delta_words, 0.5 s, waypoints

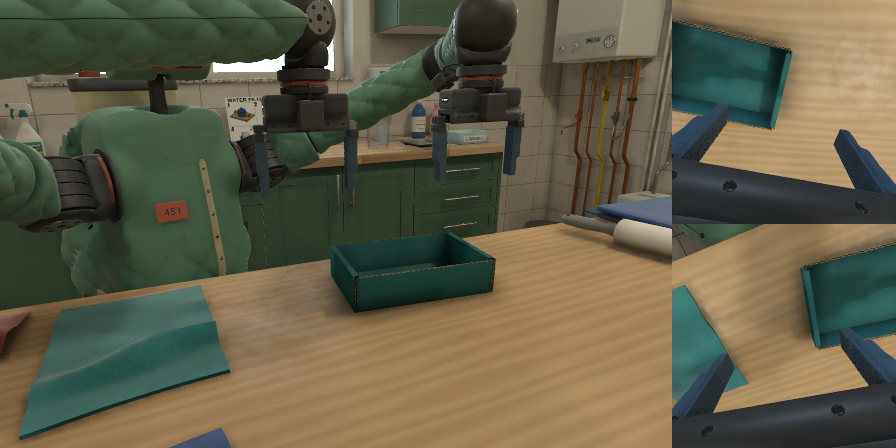R -42 119 600, 0 100 0, 97 0 25, 110. L 213 118 667, 1 100 0, 97 -1 25, 110. Base. Camera 295, -1 29 96, 100 3 0

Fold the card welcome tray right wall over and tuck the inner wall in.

done
